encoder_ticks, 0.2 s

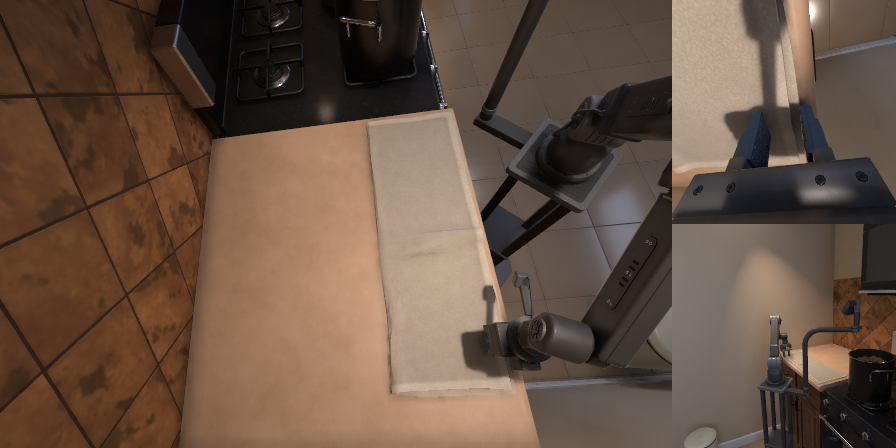R joints -19 32 99 -6 48 160, 457 95 24, 5 -6 -100, -68 73 -8, 36. Camera 629 -67 704, -21 -33 -92, -66 74 -12
1828,2415,3172,1984,2589,3868,36

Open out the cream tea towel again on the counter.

1835,2422,3167,1984,2586,3862,36
